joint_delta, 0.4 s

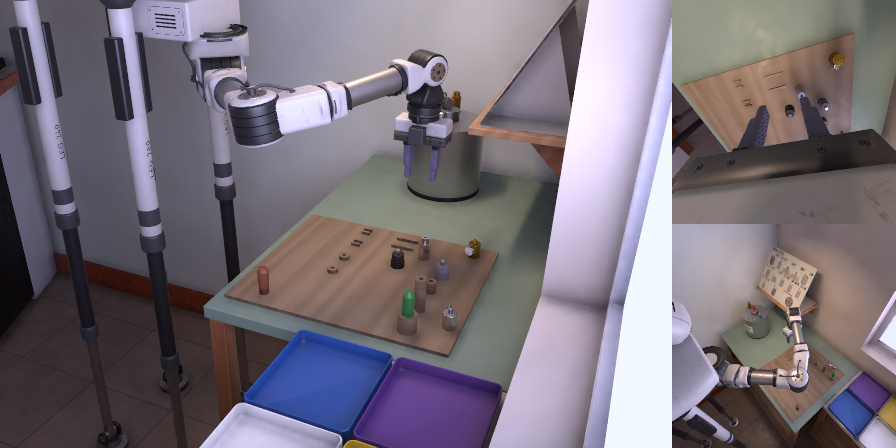R joints 52 92 -82 109 -86 97 -31, 712 20 187, 0 1 -100, 100 -4 0, 44. Torso joints 666. Base. Camera 1095 -1257 741, -37 81 -46, 91 41 0

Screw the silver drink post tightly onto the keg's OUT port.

R518454436443429453339500 B500500500
